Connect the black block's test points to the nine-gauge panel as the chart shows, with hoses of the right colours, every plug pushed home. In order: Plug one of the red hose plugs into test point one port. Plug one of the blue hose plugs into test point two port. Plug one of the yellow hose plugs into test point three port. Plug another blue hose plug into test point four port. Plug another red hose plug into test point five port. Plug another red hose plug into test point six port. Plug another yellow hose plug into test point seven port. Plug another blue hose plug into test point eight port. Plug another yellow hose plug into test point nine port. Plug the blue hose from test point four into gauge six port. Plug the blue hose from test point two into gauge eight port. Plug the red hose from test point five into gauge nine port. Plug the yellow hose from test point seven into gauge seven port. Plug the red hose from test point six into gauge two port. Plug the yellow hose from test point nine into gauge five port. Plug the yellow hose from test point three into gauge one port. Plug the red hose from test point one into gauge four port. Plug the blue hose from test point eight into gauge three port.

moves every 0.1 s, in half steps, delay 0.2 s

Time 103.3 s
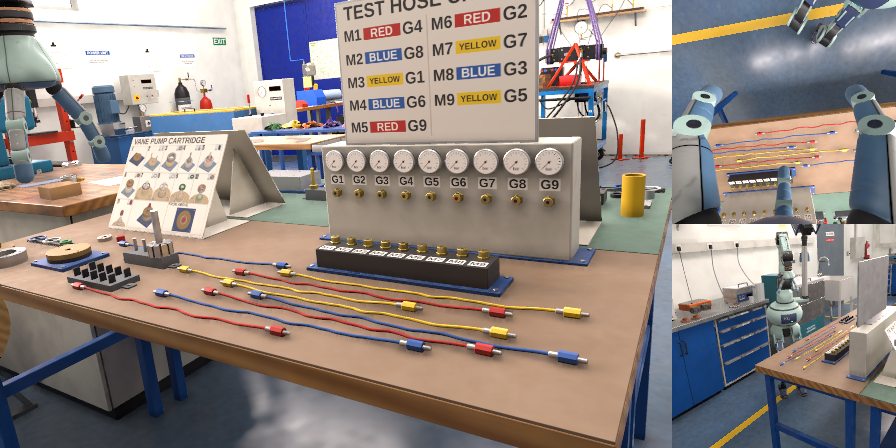C515 R405516421500600500469500595142t500418647i571541647m429541647e326420408

hold
B501499502
B505495507
B511491513
B517486520
B522482526
B527479532
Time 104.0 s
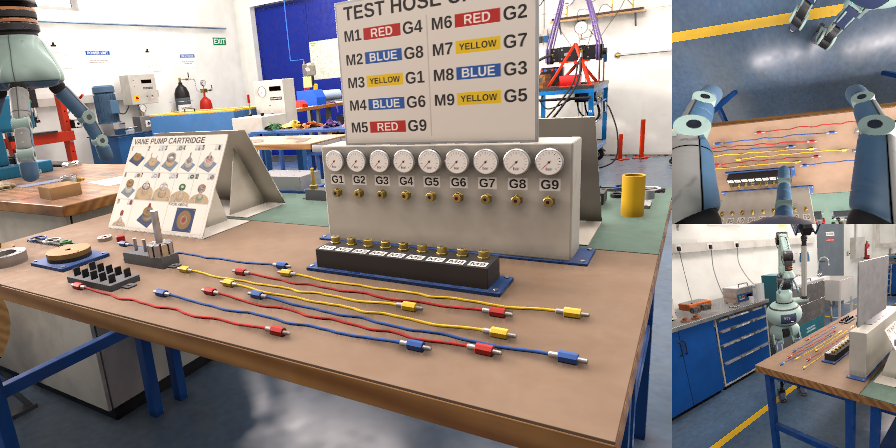C515 R408516422500600500466500594142t500418647i571541647m429541647e331420406

B531475537
B535472543
B538470546
B541468549
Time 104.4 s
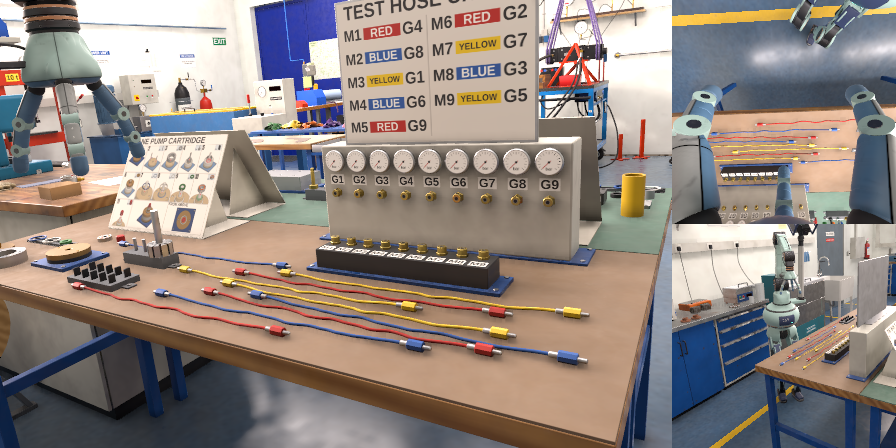C515 R421516426500600500457500590142t500418647i571541647m429541647e347420402

B544466552
B545465554
B546465555
B546465554
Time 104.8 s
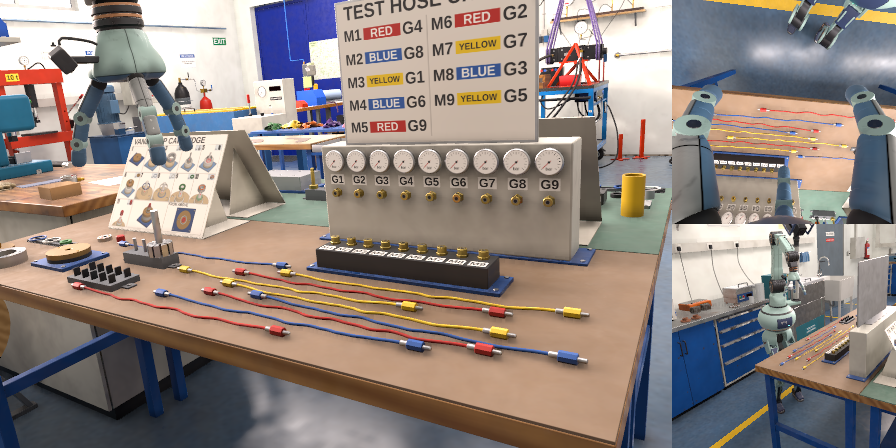C515 R439516434500600500443500582142t500418647i571541647m429541647e370420399

B545465553
B543467552
B541468550
B538470546
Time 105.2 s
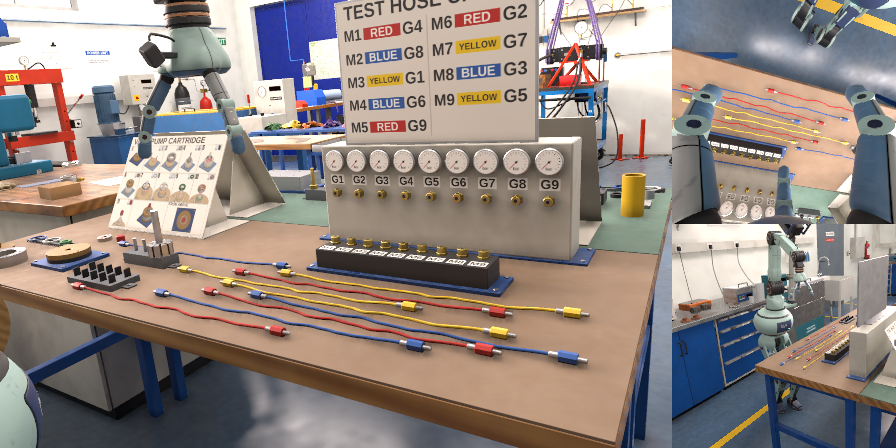C515 R457516445500600500431500572142t500418647i571541647m429541647e394420400

B535472542
B531476537
B526479532
B522482526
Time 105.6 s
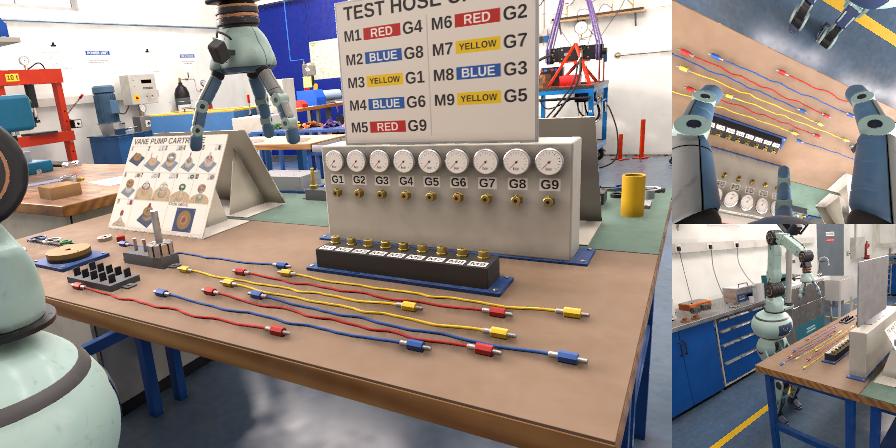C515 R471517457500600500422500562142t500418647i571541647m429541647e413420403

B516486520
B511491514
B505496507
hold
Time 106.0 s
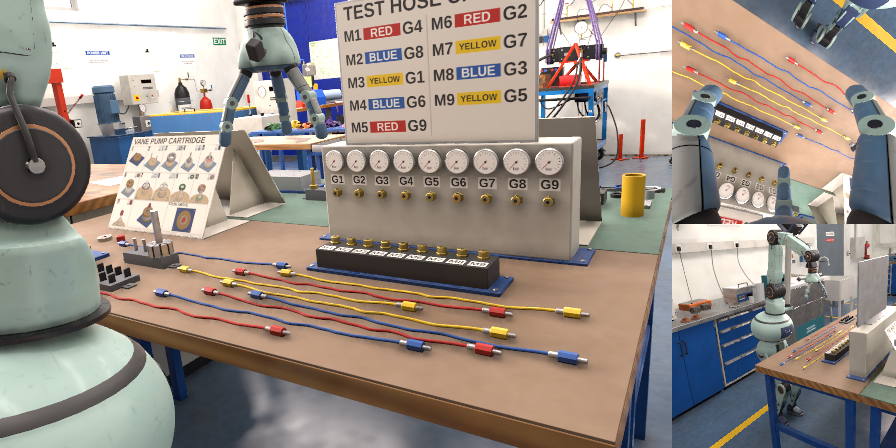C515 R477517464500600500417500556142t500418647i571541647m429541647e422420406

hold
hold
hold
hold
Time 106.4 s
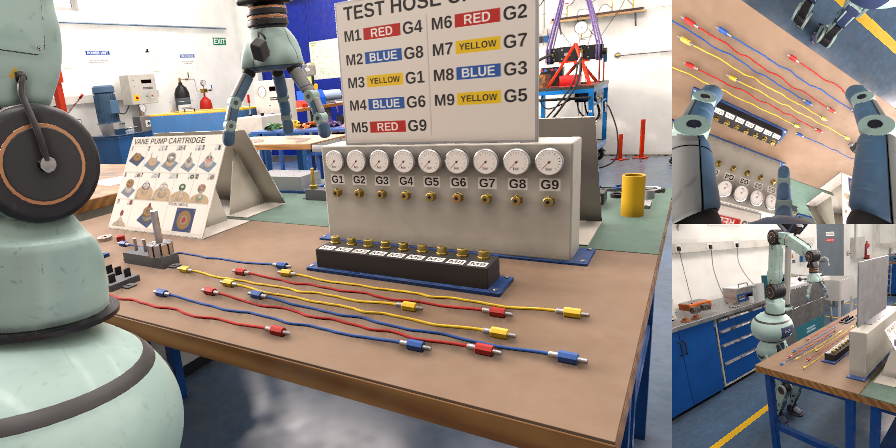C515 R477516464500600500417500555142t500418647i571541647m429541647e423420406

hold
hold
hold
hold
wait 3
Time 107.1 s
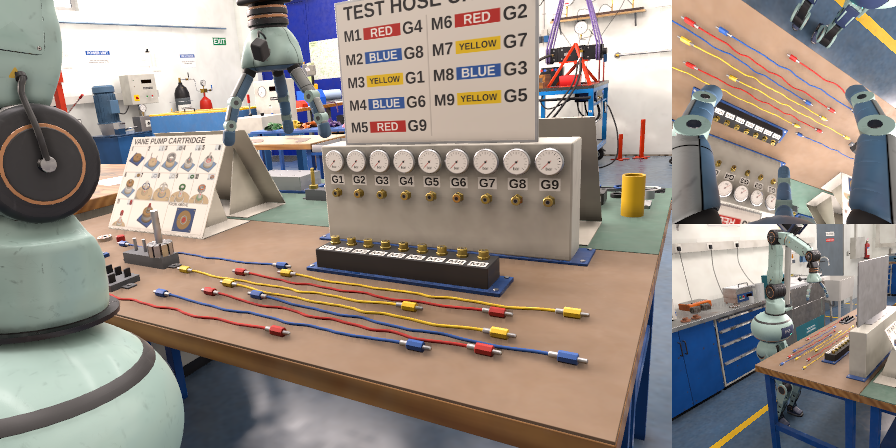C515 R477516465500600500417500555142t500418647i571541647m429541647e423420406

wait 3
R503502499t500501500i499500500m501500500
R518518489499500497500t500512500i490494500m510494500
R535538477497500497500
R551554466494500493500t500510499i491495499m509495499
R562562461492502490500t500507499i491495499m509495499
R565566460492502488500t500506500i490495500m510495500
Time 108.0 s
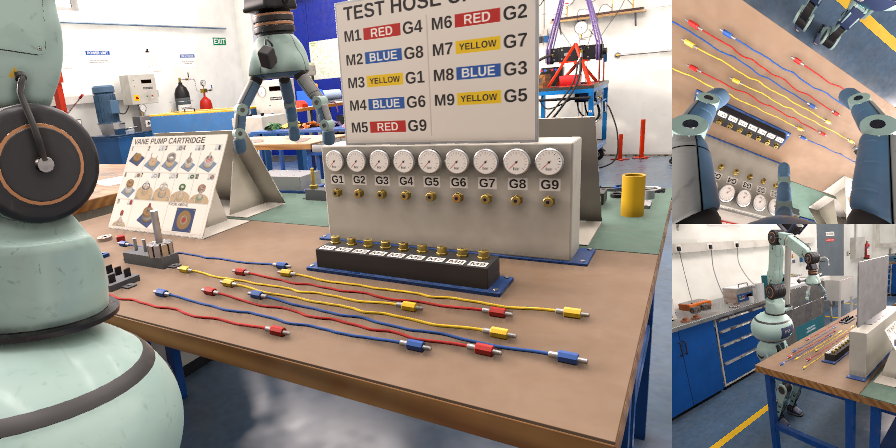C515 R482522461502600498417502555125t500429647i561535647m439535647e426421409

R564568461491502485500t500505500i490494500m510494500
R564570461490502484500t500506500i489494500m511494500
R566568462490500484500t500507500i490494500m510494500
R567568460491500482500t500508500i490494500m510494500
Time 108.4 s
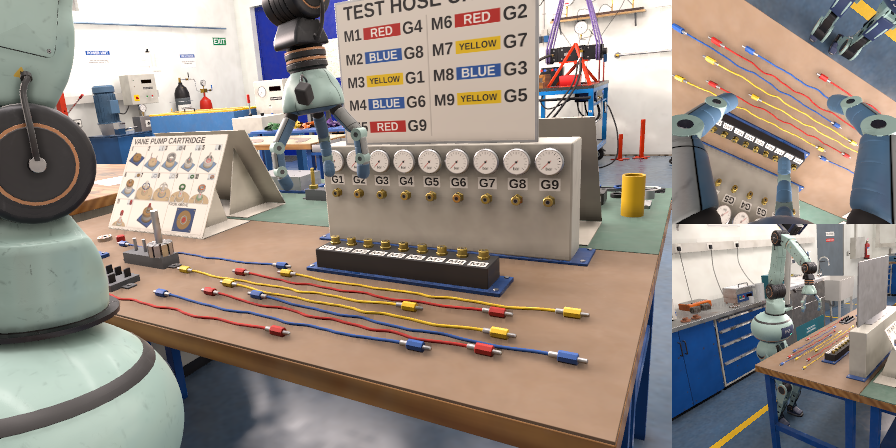C515 R496537452510599492418513556103t500437647i550529647m450529647e436424416

R567570456491502482500t500508500i490494496m510494496
R567570456490502484500t500509500i490494492m510494492
R569568459490500484500t500509500i488493487m512493487
R568570459491500485500t500510498i490494490m510494490
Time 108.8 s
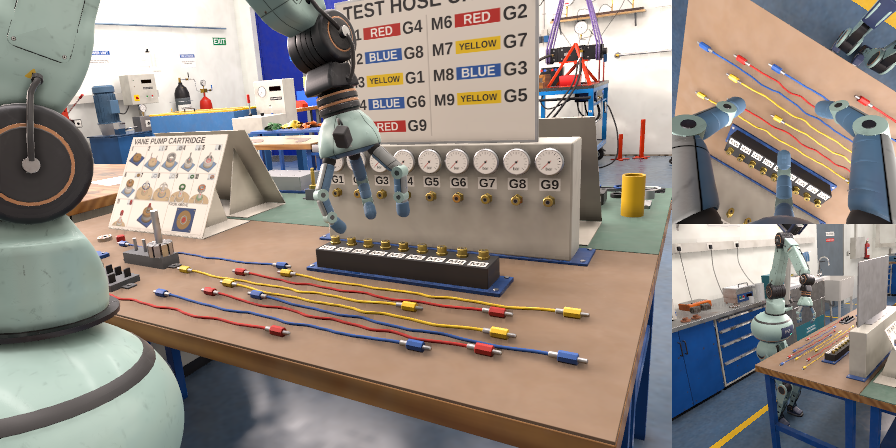C515 R511552443521597485421526555077t500446646i537522645m463522645e448430422

R562572461493502486500t500512493i490494494m510494494
R557572462492502488500t500512490i491495498m509495498
R550570464494500489500t500512488i490494499m510494499
R539562472497500492500t500510492i495497499m505497499
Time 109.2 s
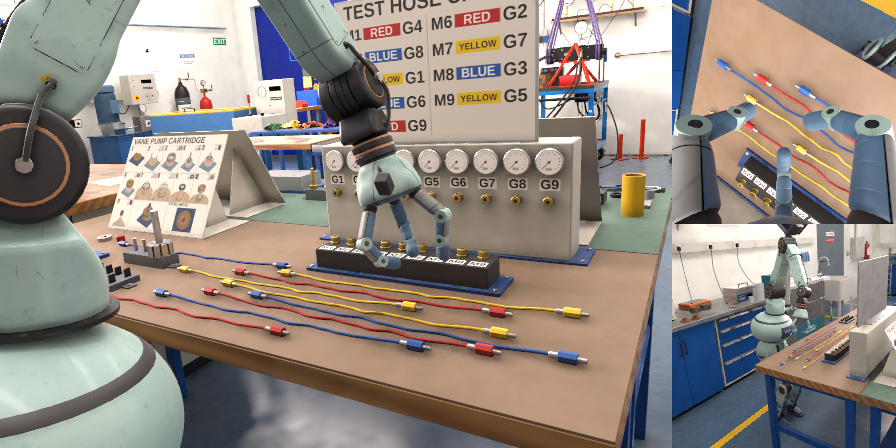C515 R526567434529593479424536554048t500460642i524514633m476514633e464439427

R529548480t500508496i496498500m504498500
R518528491499500497500t500506499i498499500m502499500
Rt500505500
Rt500505500
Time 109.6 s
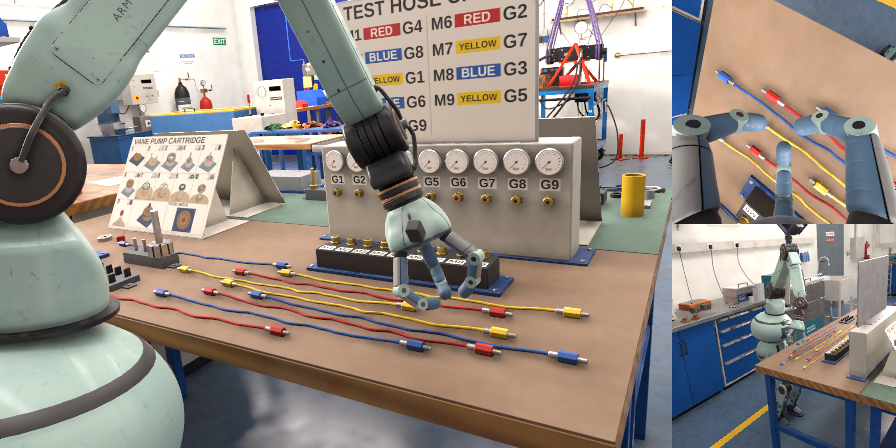C515 R533579428532592476426540553028t500473632i517510633m483510633e473447429

Rt500503500
R503502499t500505500
R511516490t500502499i497498498m503498498
R522530481t500503500i499500500m501500500
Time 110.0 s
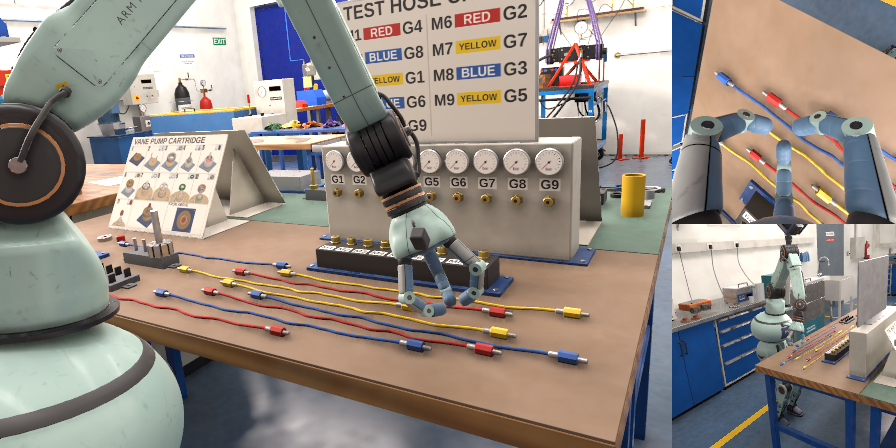C515 R534580428533591476426541553023t500478632i516509633m484509633e473447429

R527536479t500502499i497498498m503498498
R524538480t500501501i501501501m499501501
R517534488
R509530495
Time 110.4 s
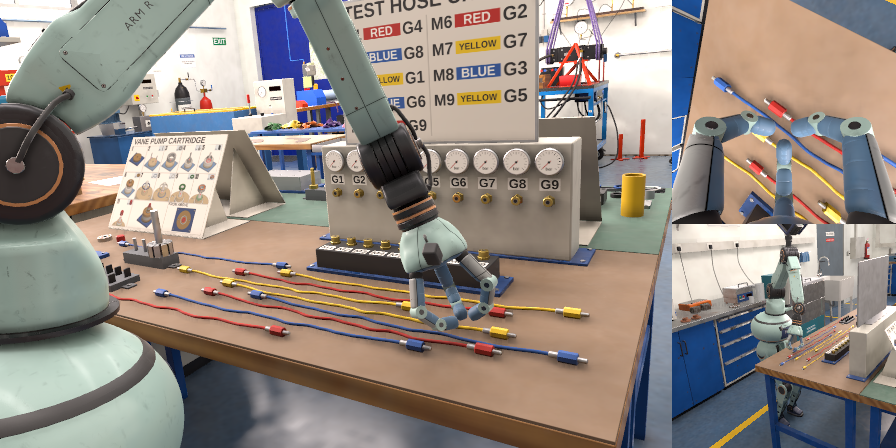C515 R538586424533591476426541553018t500482632i514508631m486508631e480453428

R505526498
R503524499
R500516500
hold
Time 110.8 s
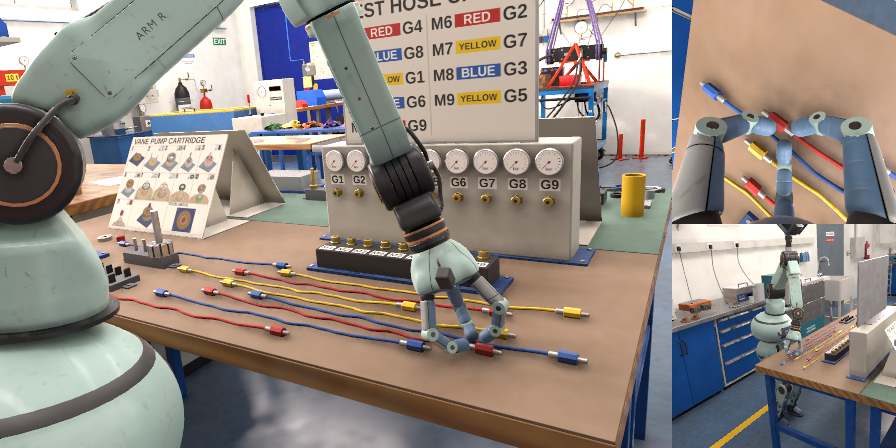C515 R540593423533591476426541553020t500481633i515509633m485509633e484457429

hold
Rt500504501i496497500m504498500
hold
Ri496497500m504498500
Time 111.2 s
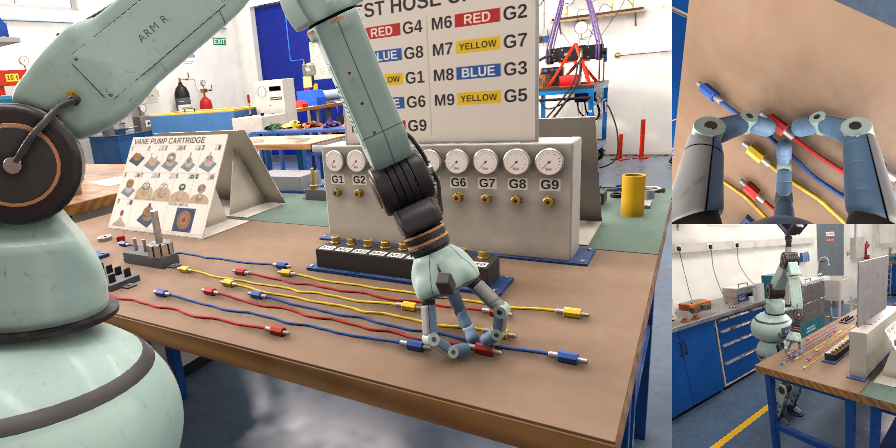C515 R540593423534591476426541553020t500481632i515509633m485509632e484457429

Ri496497500m504497500
Ri496498500m504497500
Rt500504501i495498500m504497500
Rt500500501i498499498m502499498
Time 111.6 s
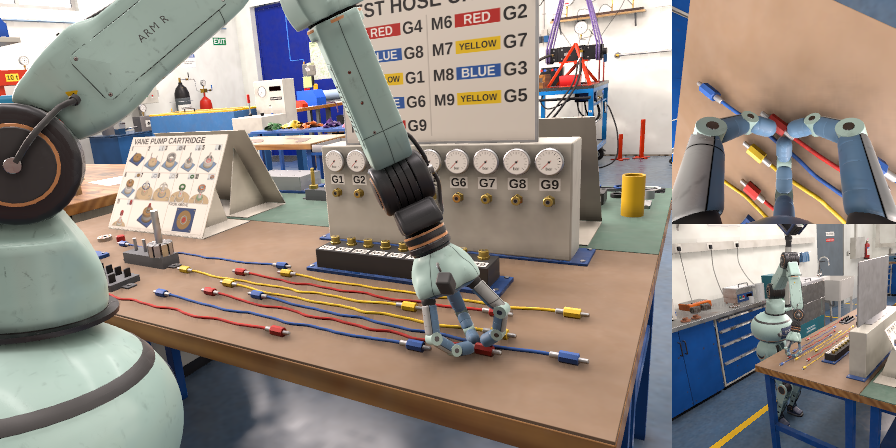C515 R541593423534591476426541553012t500482632i511506633m489506633e484457429

Rt500503499i495497496m505498496
Rt500505497i491496493m508496493
Rt500507497i490495493m509495493
R500506500
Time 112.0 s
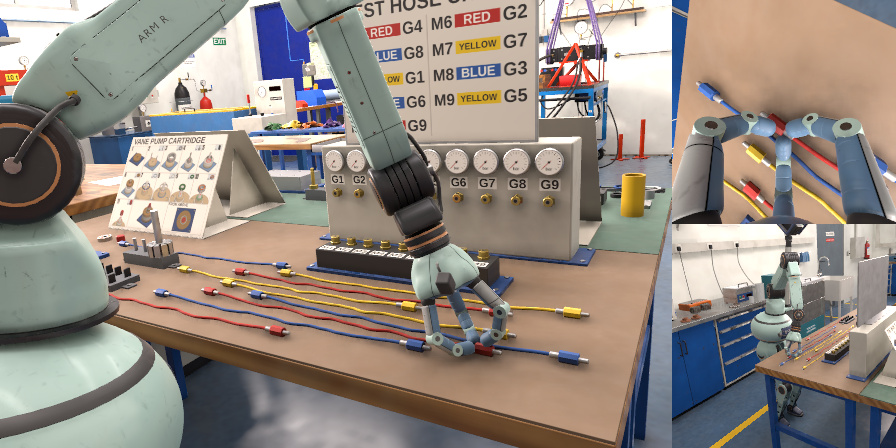C515 R540593423534591476426541553011t500482631i511505633m490505633e484457429

R500494500t500504499i490496493
R500480500
R500468500
R500462500
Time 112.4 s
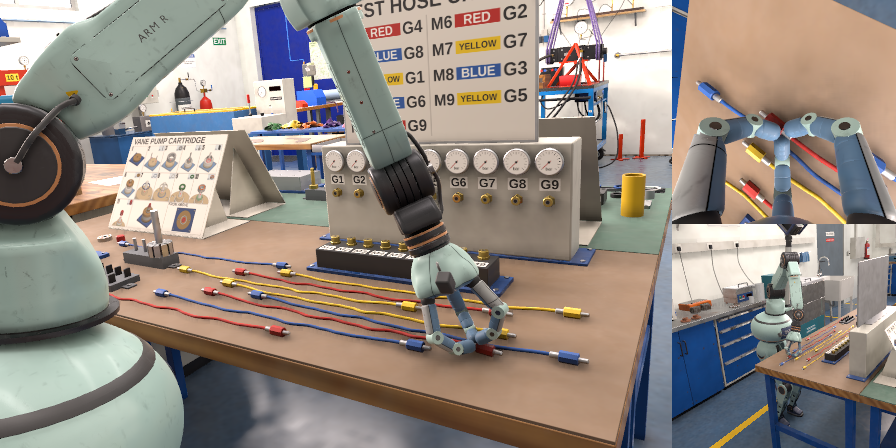C515 R540592423533591476426541553007t500487629i510503632m489503632e483456428

R501458498
R503460499
R500476500
R500492500
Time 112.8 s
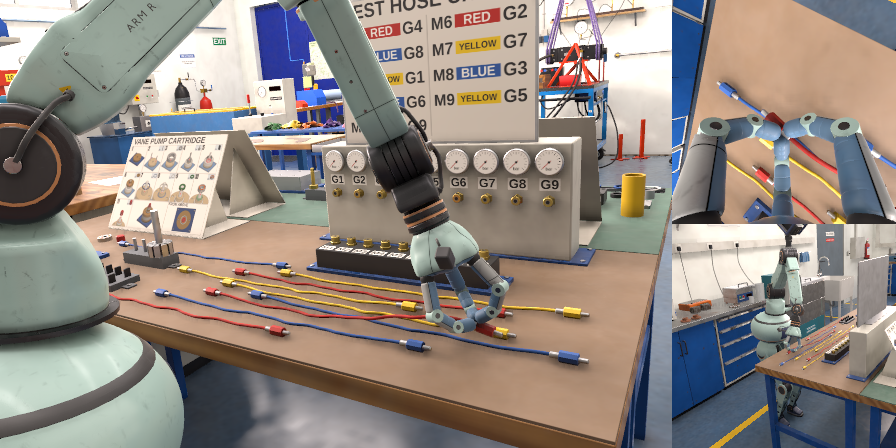C515 R541583423533591476426541553007t500487629i510503632m489503632e478450426

hold
Rm510498494
hold
R499480502
R497452505501502503500
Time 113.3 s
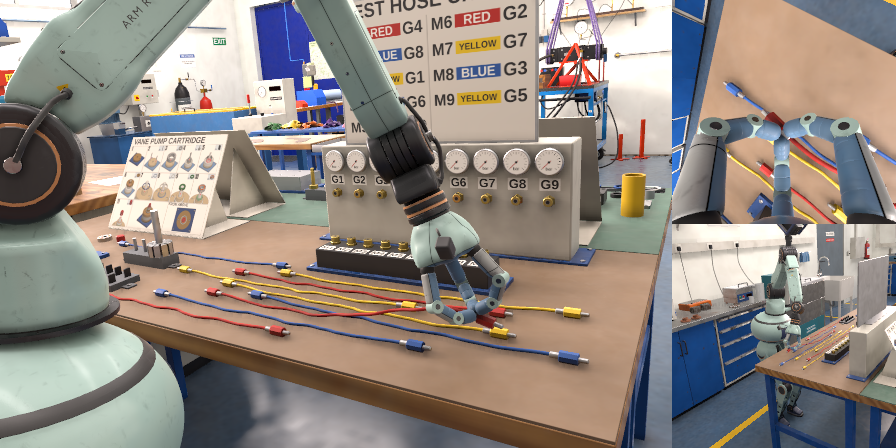C515 R541582423533591476426541553006t500487629i510503632m489503632e477449426

R492428518506508507500
R482416538510512511500
R474424561516514514500
R466440579517516517500
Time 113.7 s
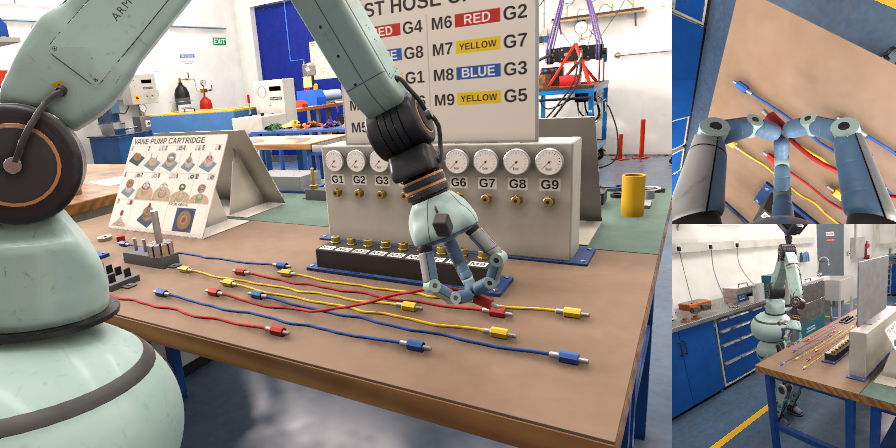C515 R539570426530593478427537557006t500487629i510503632m490503632e469442424

R462454586519518520500
R463460589520518523500i491498494
R462464591524518524500
R462468591527518523500
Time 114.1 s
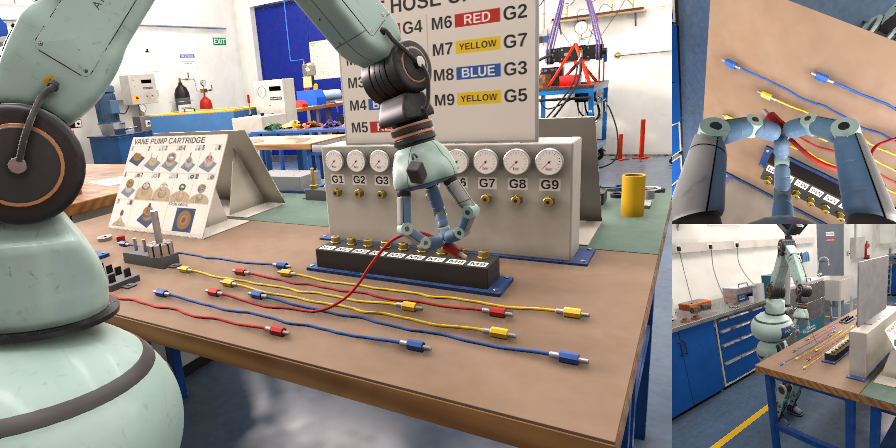C515 R531558443516598487431520570006t500487629i510503632m490503632e463438425

R463472589527516523500
R462474586527516523500
R464480583529516522500
R467486582529516522500
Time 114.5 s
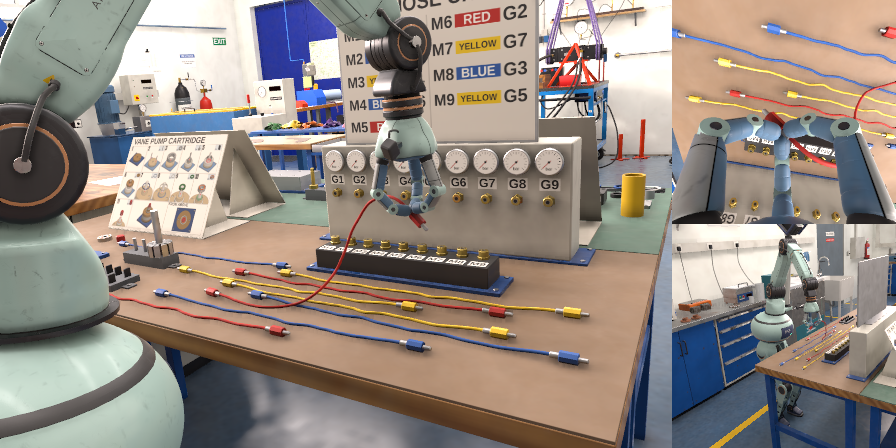C515 R523551463499600504439496579006t500487629i510503632m490503632e461438427

R467494582530514521500
R468500580530514521500
R463504580533516520500
R460506581533516520500
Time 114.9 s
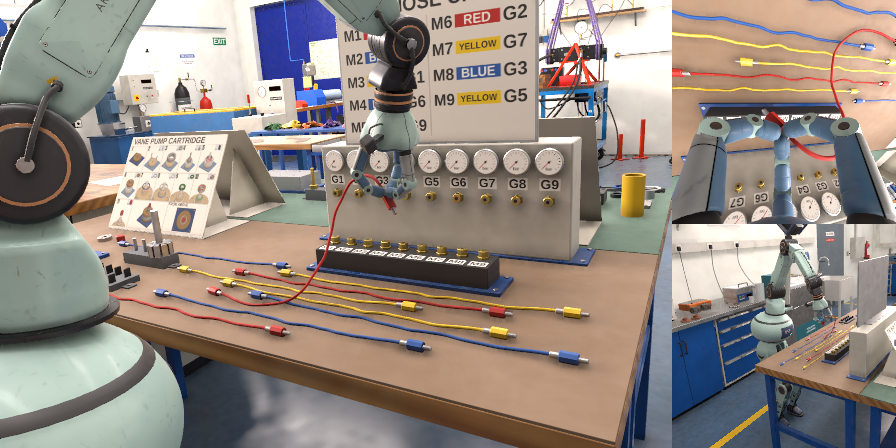C515 R515548481486595526451470582006t500487629i510503632m490503632e462439429

R458508582532514517500
R457512584533514515500
R457518588533514515500t500500501m509498494
R457520593533516515500
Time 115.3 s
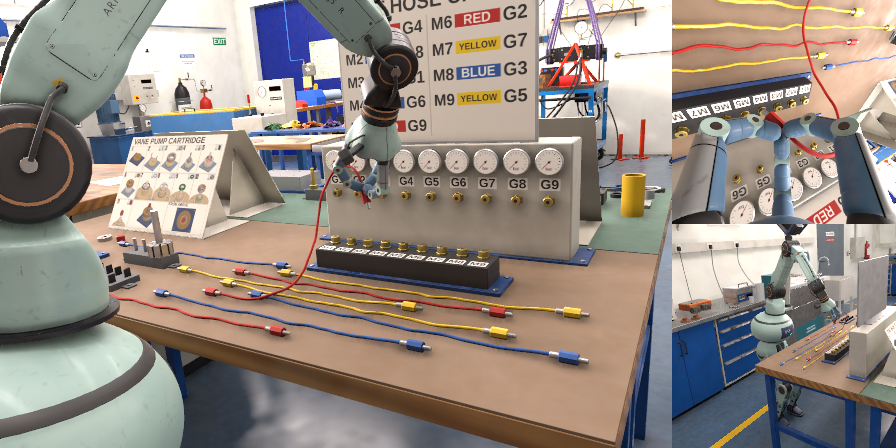C515 R506549499478584549465446577006t500488628i510503632m490503632e463442433

R459528584530514512500
R466536573524512509500
R475540554519510507500
R482544540514508504500t500502500i489497493m511497493
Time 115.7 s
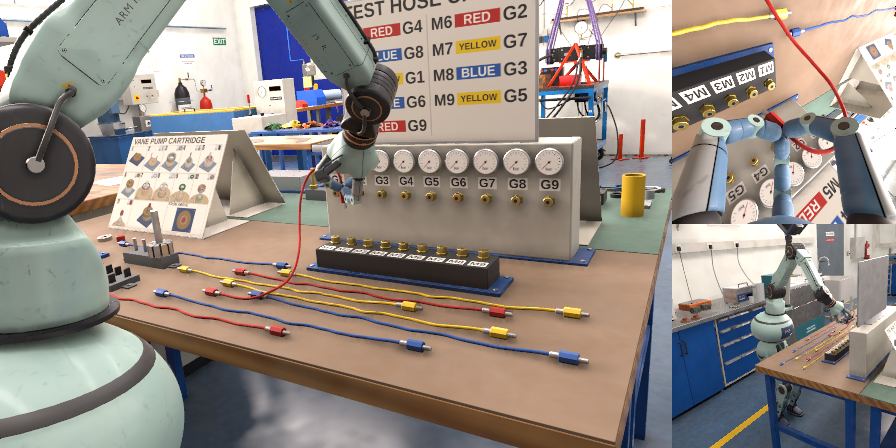C515 R497553519477569568478428566005t500488628i510502632m490503632e465448441

R488548530509504504500
R491548524505502503500
R496534514t500501501i488497493m511497493
R497514505
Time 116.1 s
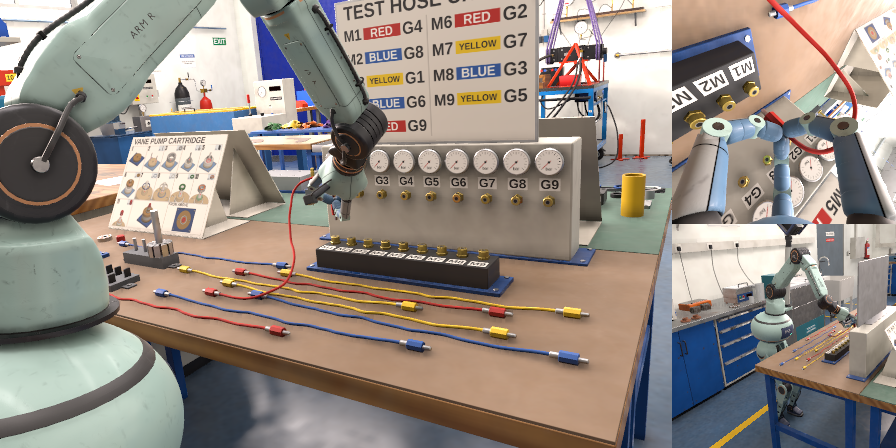C515 R494563528477562575483422560004t500490628i510502632m490502632e469455447

Rt500501501m512497493
hold
Rt500501500i488497492
Ri487497492
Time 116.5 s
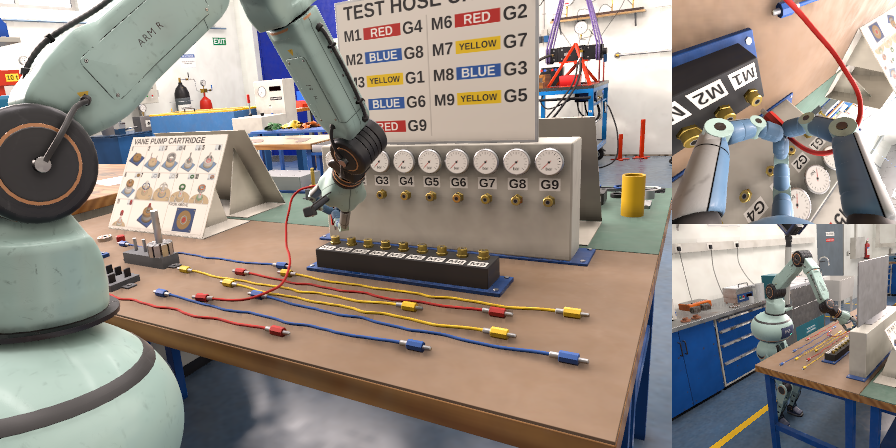C515 R493566529478562575483421559003t500490629i509501633m490502633e469457448

Rt500502500m513497492
hold
R498504499
R496512498497500501500
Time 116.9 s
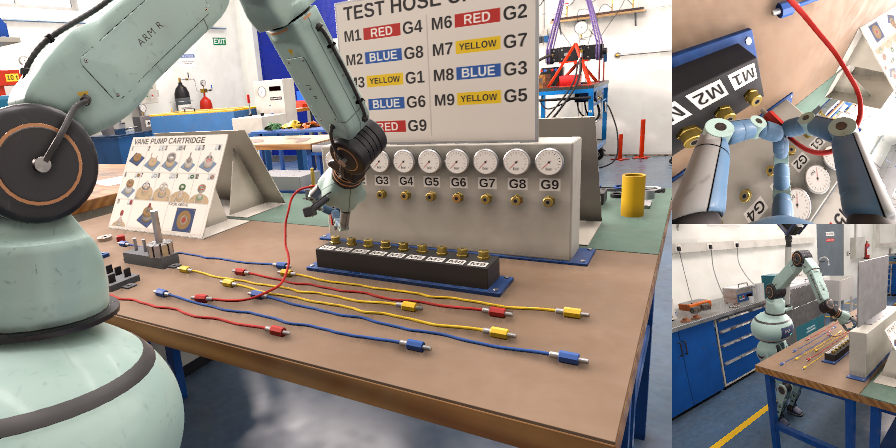C515 R493566529478562575483421559003t500491629i509501633m490501633e469456448

R496516500
R498512504497500501500
R500508504i486496491
R500508504
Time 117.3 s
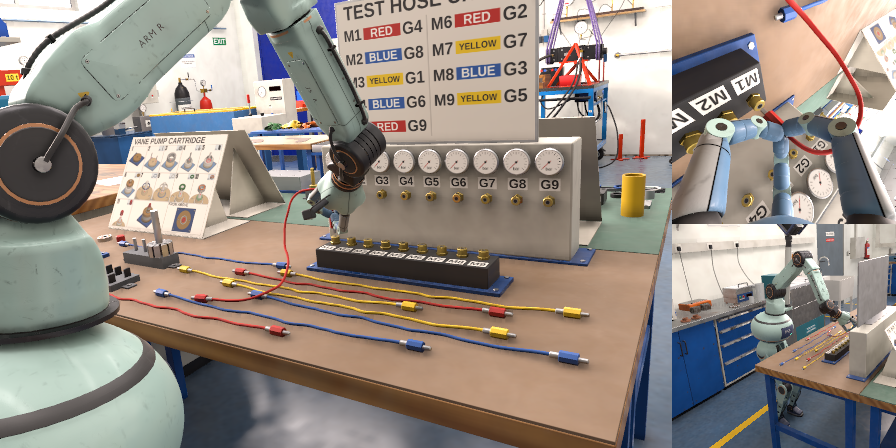C515 R492568529477563575484422560003t500491629i509501634m490501633e469458449

R501510503
R499510502
R500508500
hold
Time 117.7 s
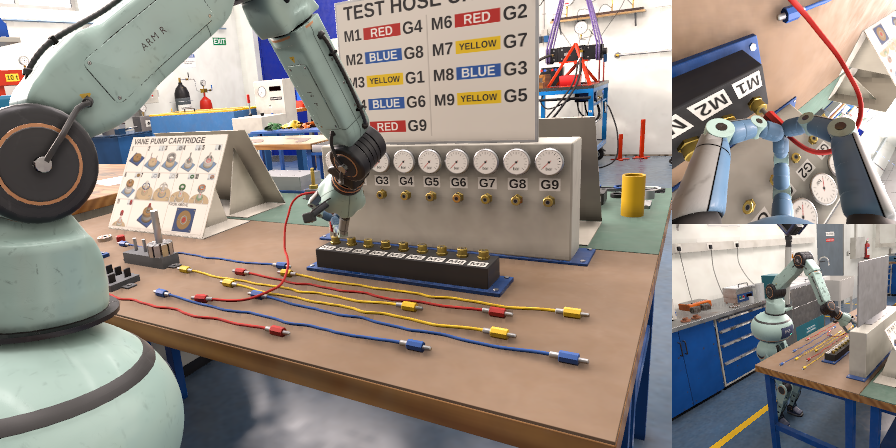C515 R493570530477563574484422561003t500491629i509501634m490501634e470459450

hold
hold
R500508500
R500514500
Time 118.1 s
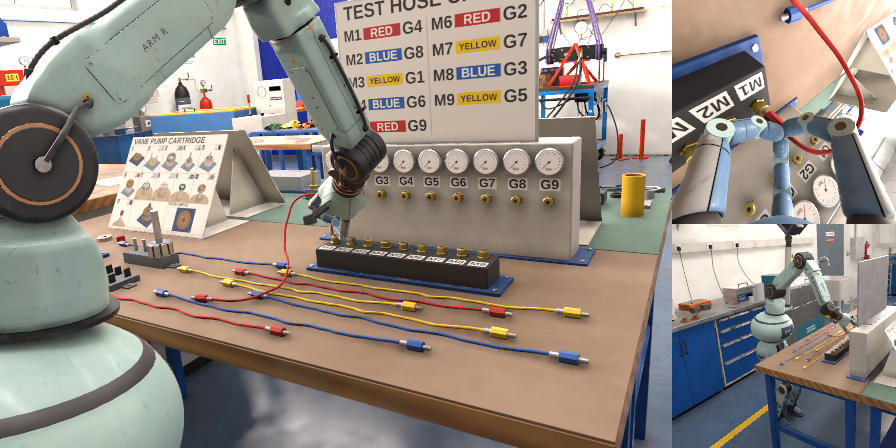C515 R493570530477563574484422561003t500491629i509501634m490502634e470460450

R500516500
R499520502
R499522502t500502499m514495491
R499520502
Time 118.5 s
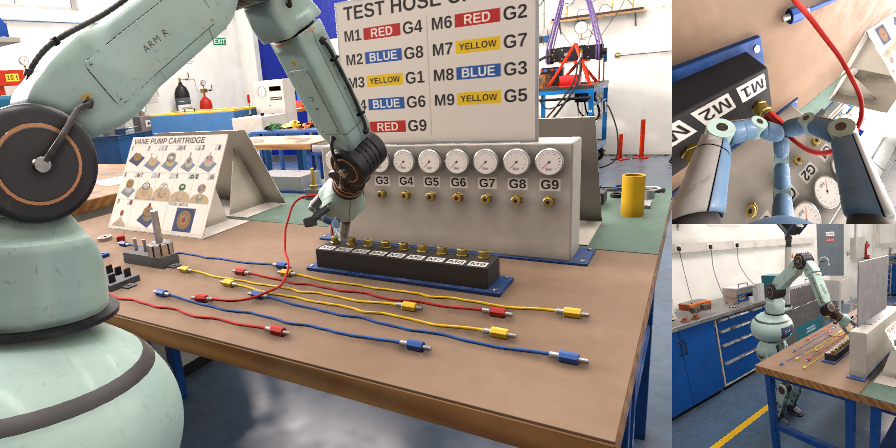C515 R493572530477563575484422561002t500491629i509502634m490502634e471461451

R499520502
R499516502
R498508504
R498500504
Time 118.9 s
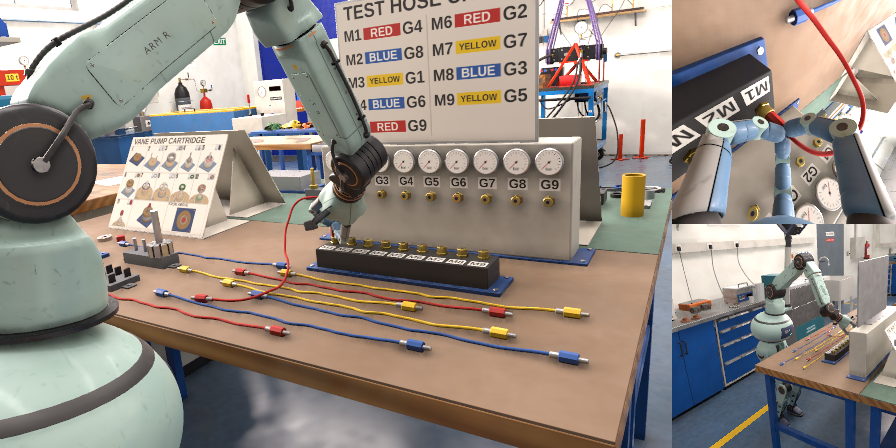C515 R493573529477562575483422560002t500493629i510504634m490504634e471461451

R498498504
hold
hold
hold
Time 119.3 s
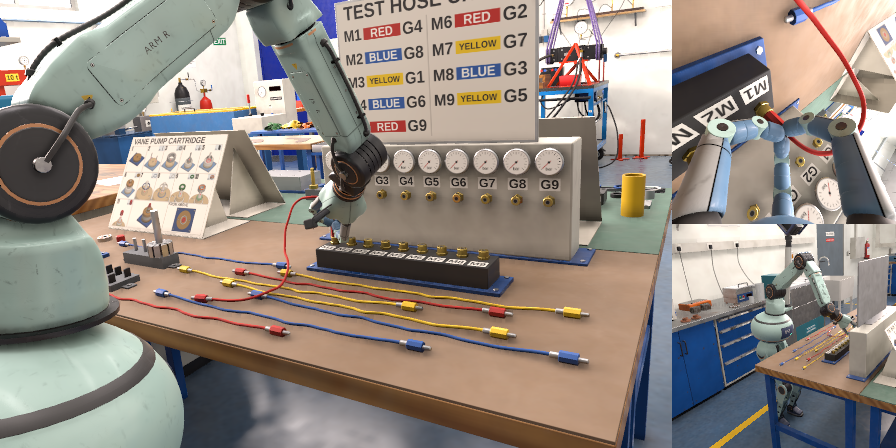C515 R493572530477563574484422561002t500491629i509501634m491502634e471461451

Rt500501500i488497492m512497492
Rt500497501i495501495m504501495
Rt500492503i504506498m496505498
Rt500491503i507507499m493507499
Rt500490504i507508500m493508500
Rt500492504m495505501
R499502502t500494503i502502500m499502500
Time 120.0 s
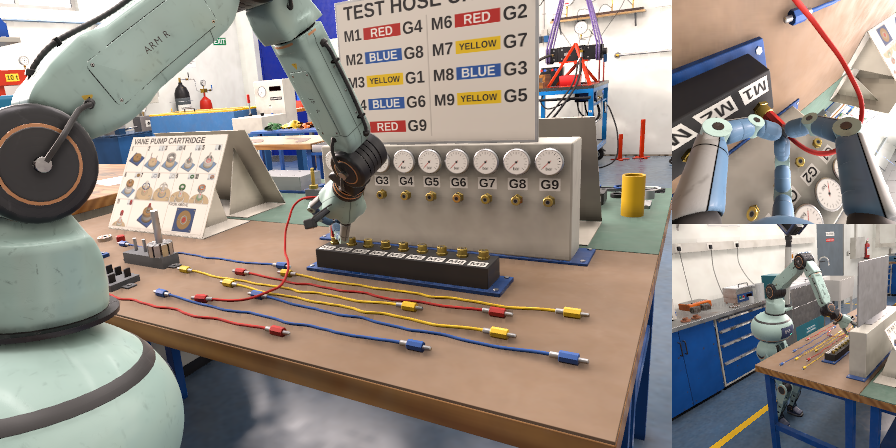C515 R493572530477563574484422561013t500486630i513506632m486507632e471461451

Rt500500501
Rt500501500
Rt500502499i499500500
R503494488t500502499m500499500
R511482467t500502499
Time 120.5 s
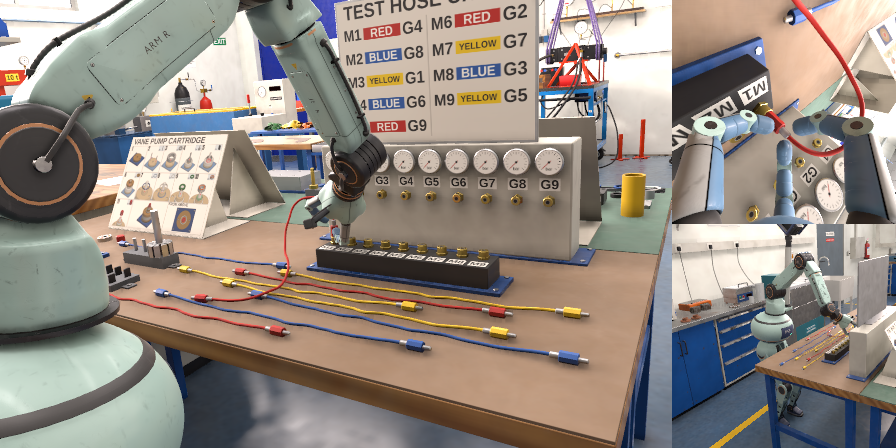C515 R493572530477563574484422561023t500480634i516510633m484510632e471461451

R517472448493498501500
R520470439486492502500
R519474436477486502500
R520482439470484504500
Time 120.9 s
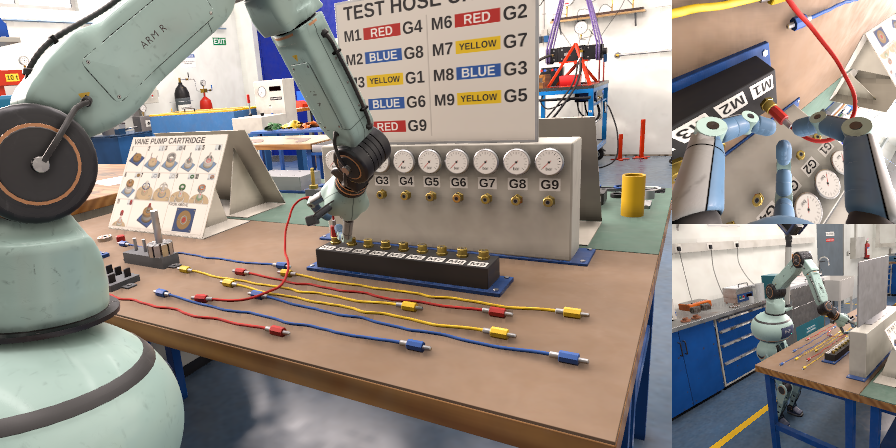C515 R495568522476565572483424563021t500482633i516510632m484509632e471455445

R520488443466484502500
R519494449467484500500
R518494451466484497500
R518492451465484495500
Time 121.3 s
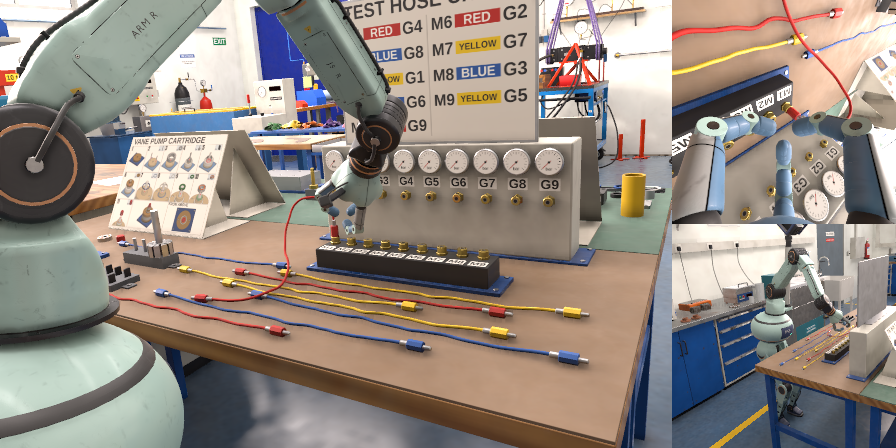C515 R499565508468578554476439575020t500482633i516510632m484509632e471452441

R517492453466486493500
R517494453467486491500
R515496454467486489500
R515496454468486488500
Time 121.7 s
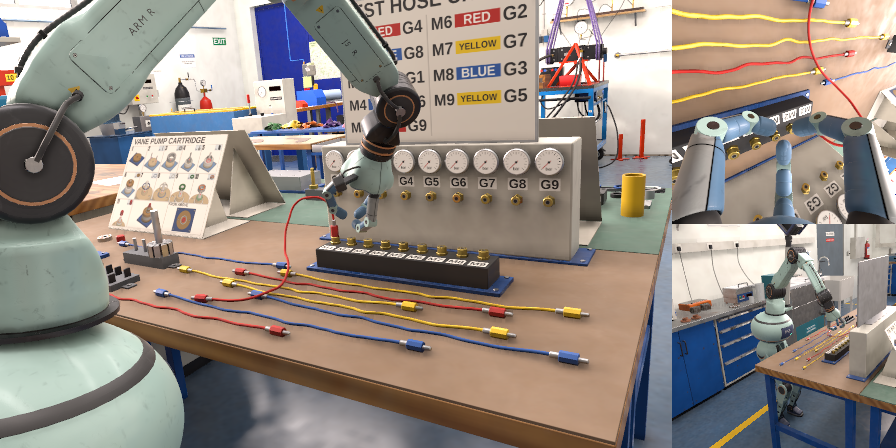C515 R503564497467590530466459585020t500482633i516510632m484509632e470451440

R511496452469484486500
R509498451470484484500
R507500451471484482500
R506500450472484480500
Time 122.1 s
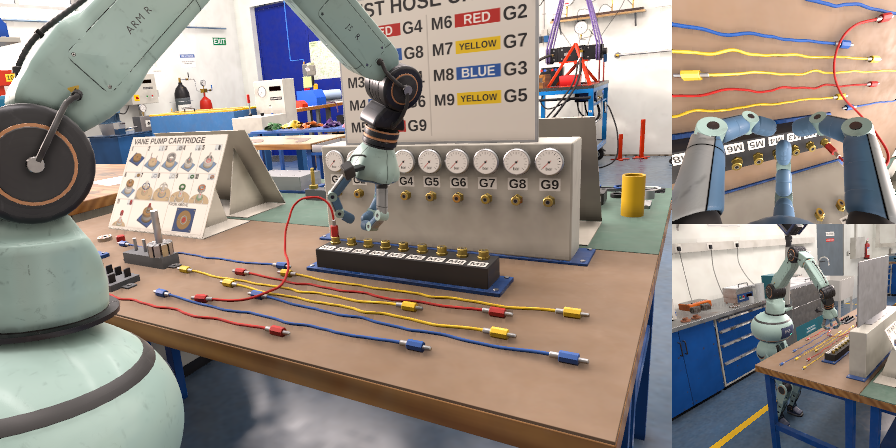C515 R506563486474596505454482587020t500482633i516510632m484509632e467449441

R504500449474482479500
R502502448478482477500
R500506443480480476500
R500508438482478476500
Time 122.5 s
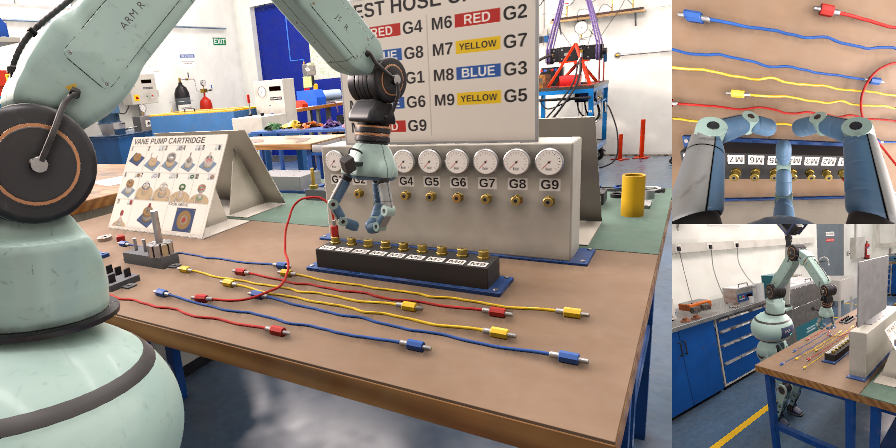C515 R507563474489598485442506582020t500482633i516510632m484509632e463445440

R498510433485478475500
R495512429489476475500
R493516424491474476500
R497522417495472478500
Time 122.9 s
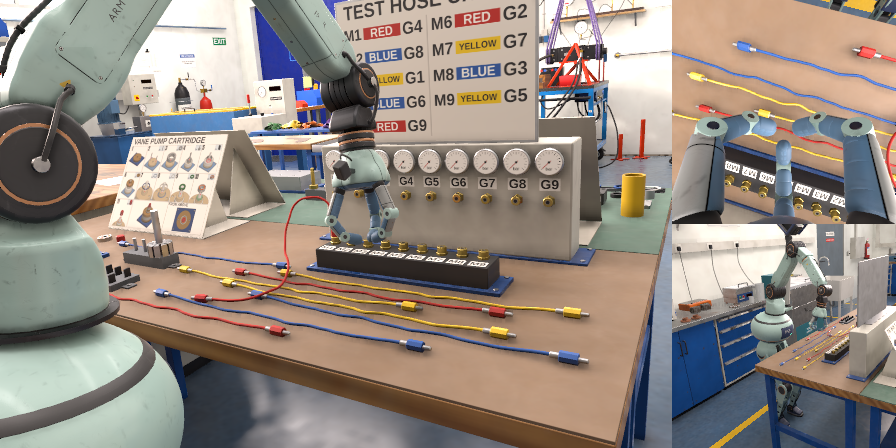C515 R508565460510596474433526570020t500482633i516510632m484509632e457440437

R505532418498472479500
R513544424500474485500
R517550440501480489500
R518550460500490496500
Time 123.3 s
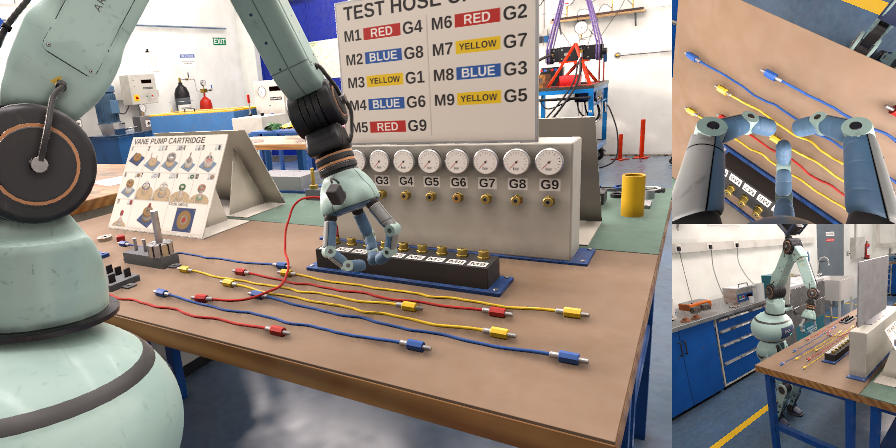C515 R509571442530592475425538554020t500482633i516510632m484509632e457437432

R513536477501496498500
R506516492
hold
hold
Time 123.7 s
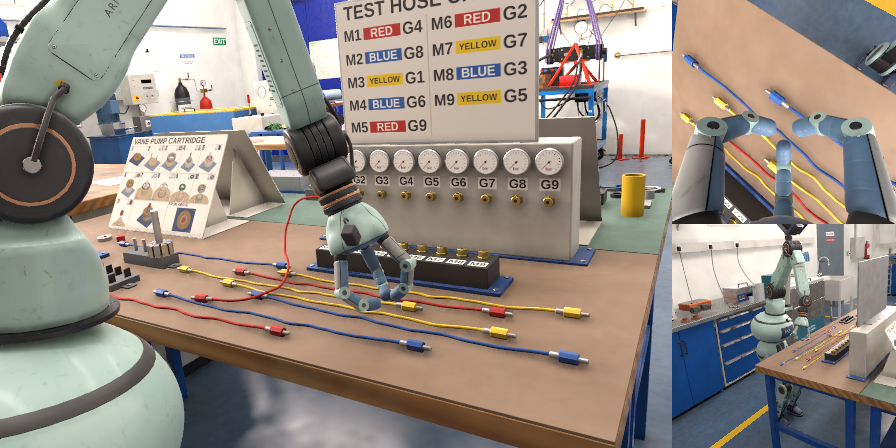C515 R512580435534592478423540549020t500482633i516510632m484509632e463441433

R502500501
R509510495
R517526486500502500500
R524536480500504500500
